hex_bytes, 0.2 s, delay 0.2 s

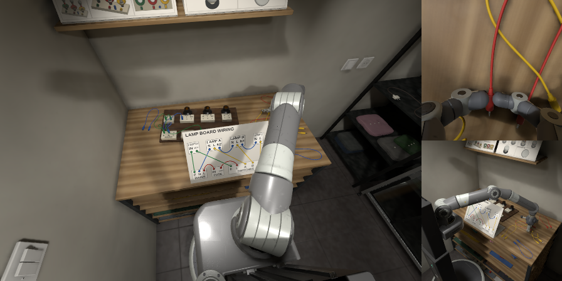R 447 872 749, -3 100 7, -39 -7 92, 4, tips 0 -16 157, 30 126 156, 0 11 160, -30 126 155. Base. Head -9 55. Camera 877, 0 82 57, 100 0 0

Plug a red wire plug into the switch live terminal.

87F84365D80C84288DFFF800800800800800800800800800800800800800800800800800
